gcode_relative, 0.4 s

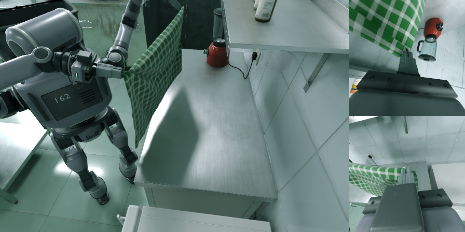R 413 127 1352, 58 78 -24, 80 -59 0, 3. L 95 627 1370, 43 61 -66, -87 47 -13, 2. Camera 939 -52 1704, -55 42 -72, 61 79 -1

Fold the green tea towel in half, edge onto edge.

T1 G91 G1 X0.4 Y0.0 Z0.4 A0.2 B-0.1 C0.0 S0.7
T2 G91 G1 X0.0 Y-0.2 Z0.3 A0.0 B0.0 C0.0 S0.0
